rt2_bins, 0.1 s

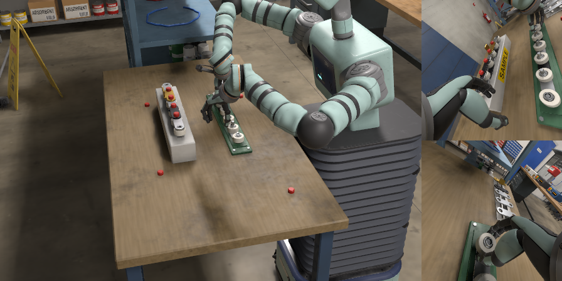R 428 -263 34, 19 2 -98, -49 -87 -11, 37, tips 13 14 105, 21 64 106, 6 63 105. L 505 98 132, 0 0 -100, -71 70 0, 50, tips 13 -8 105, 20 -70 105, 5 -70 105. Base. Camera 771 1465 936, -15 -83 -53, -98 20 -4

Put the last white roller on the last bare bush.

0 128 128 128 128 128 128 95 128 128 128 128 130 128 128 130 128 128 128 128 128 128 128 96 128 128 128 128 128 128 128 128 128 128 128 128
